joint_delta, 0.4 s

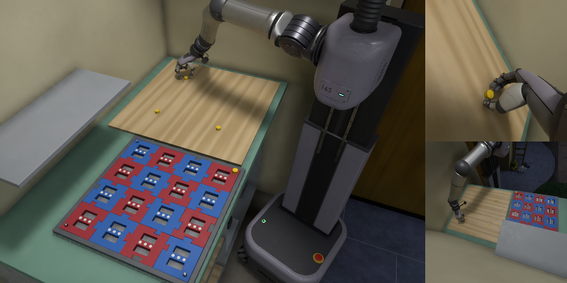R joints 147 80 -87 70 -78 46 62, 29 -669 847, 0 0 -100, 61 -79 0, 26, tips 12 20 104, 20 59 106, 5 59 105, -8 34 56. Torso joints 834. Base. Camera 926 250 1655, -55 -47 -69, -65 76 0

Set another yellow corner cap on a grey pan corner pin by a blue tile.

R501503503497499496498484t500507500i500490500m500491500r500500500 B500500500
